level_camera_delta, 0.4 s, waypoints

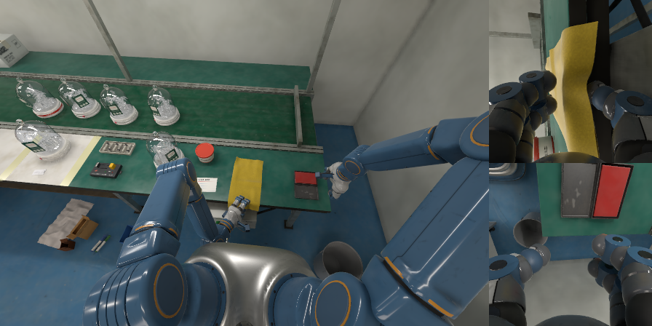R 335 674 356, 2 98 17, 10 -17 98, 40, tips 0 -32 116, 15 30 118, -15 31 118. L -4 843 338, 53 27 80, -3 95 -31, 28, tips 0 26 116, 16 -23 118, -15 -26 117. Camera 848, 0 83 56, 100 0 0

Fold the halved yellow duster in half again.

R500500500500500500501t500500500i500500500m500500500 L500497497500500500486t500492500i500508500m500507500
